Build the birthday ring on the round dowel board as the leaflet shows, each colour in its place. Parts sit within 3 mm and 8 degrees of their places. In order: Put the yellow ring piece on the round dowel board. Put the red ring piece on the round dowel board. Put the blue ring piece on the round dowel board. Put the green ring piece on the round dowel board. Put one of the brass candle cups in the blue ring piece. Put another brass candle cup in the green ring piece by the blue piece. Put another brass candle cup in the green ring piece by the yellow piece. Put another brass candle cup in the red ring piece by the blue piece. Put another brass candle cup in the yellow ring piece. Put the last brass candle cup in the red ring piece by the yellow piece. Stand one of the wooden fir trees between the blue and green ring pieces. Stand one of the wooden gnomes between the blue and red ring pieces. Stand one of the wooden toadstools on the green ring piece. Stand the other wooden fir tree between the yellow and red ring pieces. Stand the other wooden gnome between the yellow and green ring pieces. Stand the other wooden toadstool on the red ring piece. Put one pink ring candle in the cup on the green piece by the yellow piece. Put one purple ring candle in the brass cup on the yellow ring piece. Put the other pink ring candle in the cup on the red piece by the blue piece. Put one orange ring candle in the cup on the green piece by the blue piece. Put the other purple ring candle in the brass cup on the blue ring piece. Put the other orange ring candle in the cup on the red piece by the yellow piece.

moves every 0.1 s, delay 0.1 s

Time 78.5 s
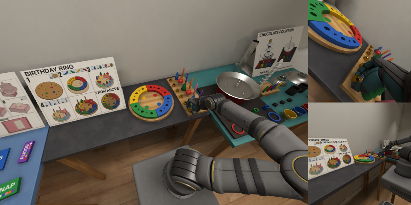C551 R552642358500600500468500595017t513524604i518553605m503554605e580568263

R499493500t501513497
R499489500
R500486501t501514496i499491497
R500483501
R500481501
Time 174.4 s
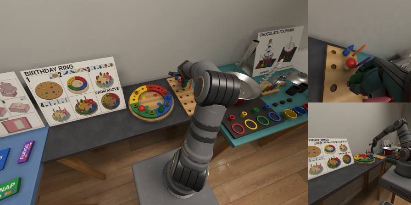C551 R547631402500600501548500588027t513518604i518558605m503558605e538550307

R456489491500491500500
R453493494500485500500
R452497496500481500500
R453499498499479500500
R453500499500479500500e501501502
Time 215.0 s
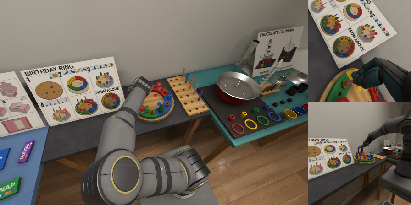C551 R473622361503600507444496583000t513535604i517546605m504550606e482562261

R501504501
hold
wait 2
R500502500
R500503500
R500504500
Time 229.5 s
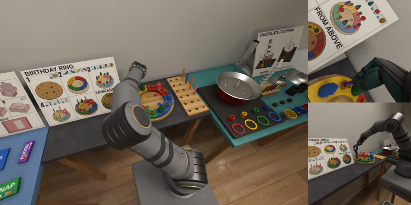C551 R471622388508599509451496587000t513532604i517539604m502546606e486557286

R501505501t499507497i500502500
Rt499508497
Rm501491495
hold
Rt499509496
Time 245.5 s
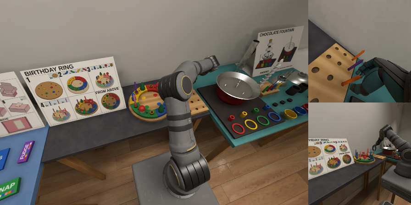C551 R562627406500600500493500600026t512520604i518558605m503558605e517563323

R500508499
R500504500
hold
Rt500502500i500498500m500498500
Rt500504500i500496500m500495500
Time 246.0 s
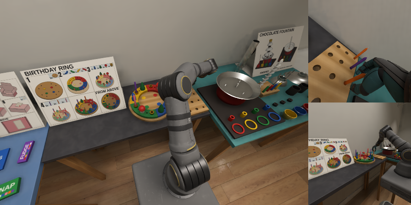C551 R562631406500600500493500600026t512520604i518558605m503558605e517564323

hold
Rt500504500i500496500m500495500
Rt500503500i500496500m500495500
Rt500503500i500496500m500495500
Rt500503500i500496500m500495500
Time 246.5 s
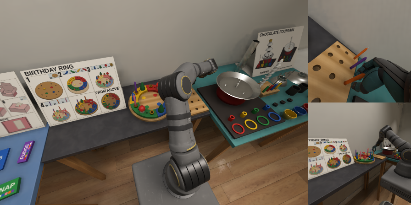C551 R562631406500600500493500600014t513525604i518552605m503551605e517564323

Rt500503500i500496500m500495500
Rt500504500i500496500m500495500
Rt500504500i500496500m500495500
Rt500504500i500495500m500496500
Rt500502499i499498499m500500499
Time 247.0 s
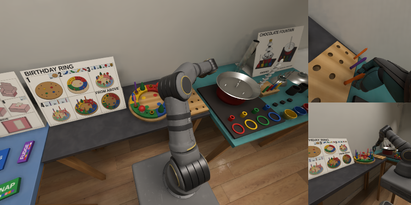C551 R562631406500600500493500600005t513529604i518548606m503543605e517564323

Rt501506498i499496498m500500499
Rt501510496i499494497m500499498
hold
Ri500493497m500498499
Rt502508498
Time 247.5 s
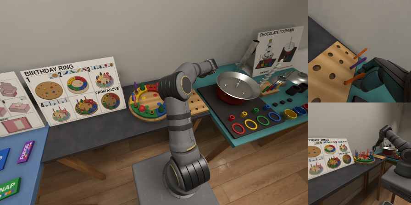C551 R562631406500600500493500600001t512531603i518548605m503542603e517564323

Ri499492497
hold
hold
R500496500
R500492500
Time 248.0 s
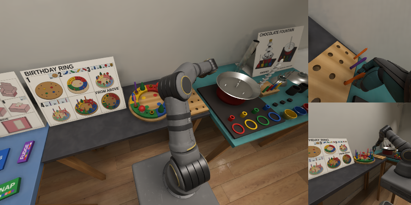C551 R562631406500600500493500600001t512531604i517548605m503541603e517564323

R500489500
R500488500
R500486500
R499483500
R496478499
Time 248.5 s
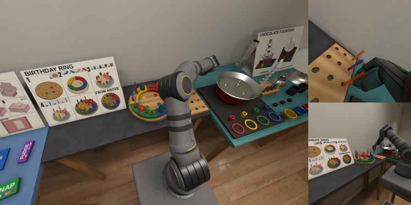C551 R562627406500600500493500600001t512531604i517548605m503541603e516563322

R492473497
R484469495
R476467491500499500500
R468469482500497500500
R464474472500493500500
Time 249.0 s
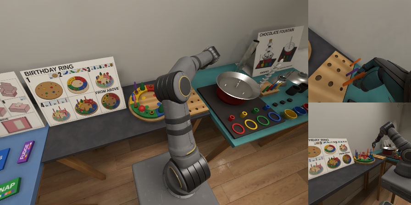C551 R556614404500600500492500600001t512531604i517548605m503541603e514559317

R462480462500489500500
R462486455500486500500e501469444
R462489451499484500500
R462493451499484501500e507478443
R461495452498484501500e492489452
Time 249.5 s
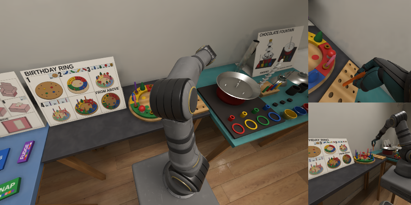C551 R540607387501600501475499597001t512531604i517548605m503541603e511547297

R458496454499483501500e475499460
R455496456499483501500e466506464
R452497458500483501500e465510464
R450500460500483501500e468513464
R450503462501482502500e473514465
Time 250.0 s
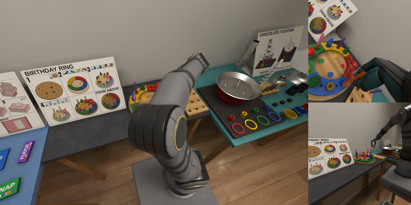C551 R523605369500600501455499589001t512531604i517548605m503541603e502546278

R453504465501483502500e478514467
R457504468501484502500e483513469
R463506473500487501500e488511473
R469510478500489501500e493509478
R479517485500493501500e497505486
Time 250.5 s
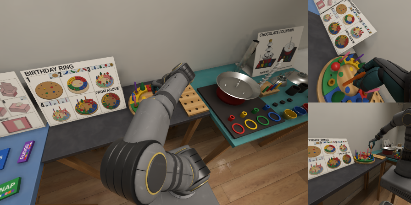C551 R502607354498600502434497575001t512531604i517548605m503541603e493552264

R488523491500496501500e500501494
R495524496e502498500
R499521499e503497503
R501516501
R501512501
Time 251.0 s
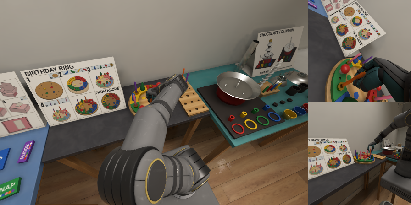C551 R498616350497600502431496572000t512531604i517548605m503541603e493553261

R501507501
R500504501
hold
hold
hold
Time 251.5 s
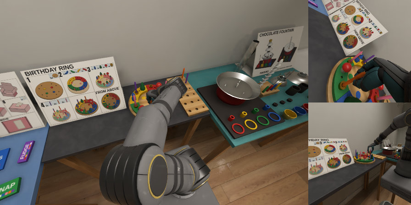C551 R498619350497600502431496572000t512531604i517548605m503541603e493552262

R501501503499500501500
R502502504499500502500
R502502504499500503500
R502502503
R501502501
R501503501
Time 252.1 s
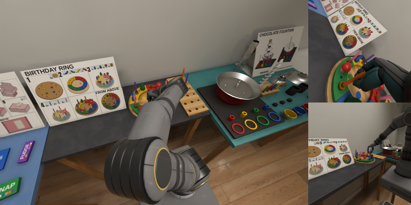C551 R498620351494600501431495572000t512531604i517548605m503541603e495550264

R500503501
R500503501
R501504501
R501506501t503507498i500491497
R500507501
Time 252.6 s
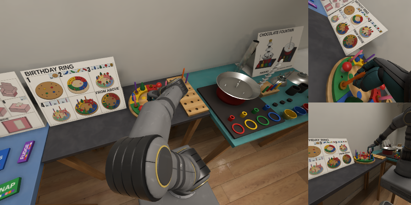C551 R498621351494600501431495572000t512531604i517548605m503541603e495550265

R500506501
R500506501
R500505501
hold
hold
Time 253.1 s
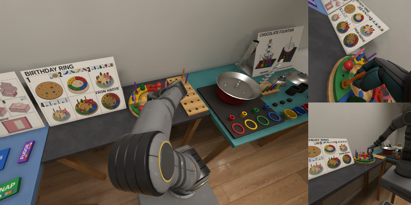C551 R498624352494600501431495572001t512531604i518547605m503541603e496549266

hold
Rt501504499i499496498
Rt501500500i500499500
Rt500499500i500501500m500501500
Rt500498500i500502500m500502500
Rt500498500i500502500m500503500
Rt500497500i500503500m500504500
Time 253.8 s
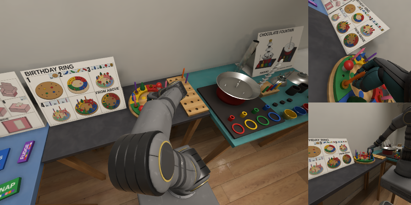C551 R498624351494600501431495572003t512529604i518548605m503541603e496549266

Rt500492500i500508500m500513501
Ri500508500m500514502
Rt501494500
R501500500m500506501
hold
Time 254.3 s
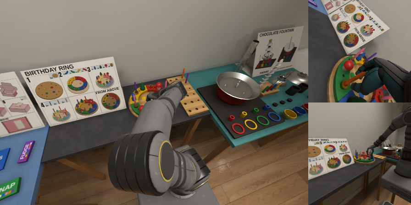C551 R498624351494600501431495572023t512521604i518557605m503556605e496549266

hold
hold
hold
hold
R500494501
R500488501
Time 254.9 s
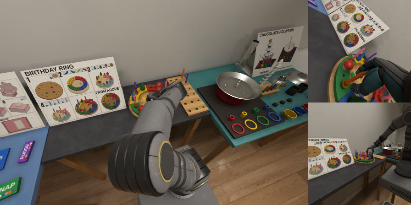C551 R498624351494600501431495572026t513520604i518558605m503559605e496549266

R501478501
R501471501e495505492
R501465501e496505492
R503464503e497503495
R511470512499504499500e501499506
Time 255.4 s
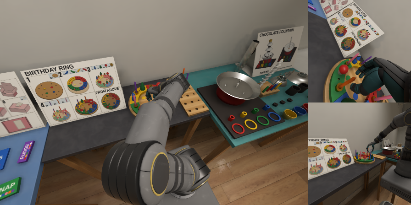C551 R498613351494600501431495572026t513520604i518558605m503559605e494551263

R522479523499508499500e507493518
R534489535499512498500e514488530
R542495543499515498500e521485536
R545499547499516498500e527485539
R547501548500517498500e532487539
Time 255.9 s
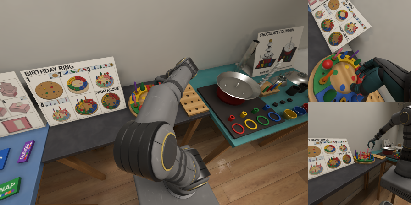C551 R508606361496600500440497580026t513520604i518558605m503559605e497548271

R547503549500518497500e535489538
R547503550500518497500e531494539
R544502552501518498500e517503545
R542504554501518498500e501515552
R538507558501518499500
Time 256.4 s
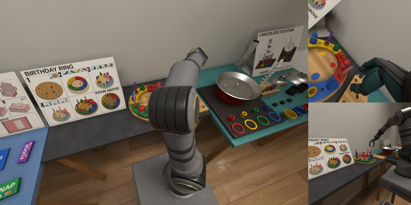C551 R529607384499600500464500593026t513520604i518558605m503559605e510545289

R536511561500519499500
R533513562501519500500
R531514561501518500500
R531515553501515500500
R534516544501511500500
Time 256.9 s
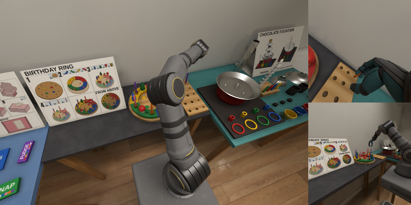C551 R544611409500600499490501600026t513520604i518558605m503559605e509558314

R535521530
R532526520501503500500
R522532510
R512535504
R505532500
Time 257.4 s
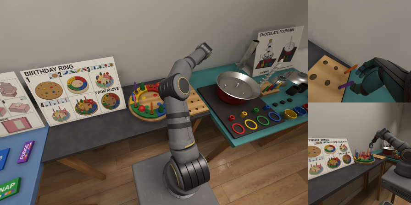C551 R556621420500600500498500600026t513520604i518558605m503559605e517570328

R501527499
R500519500
R500515500
R500509500
hold
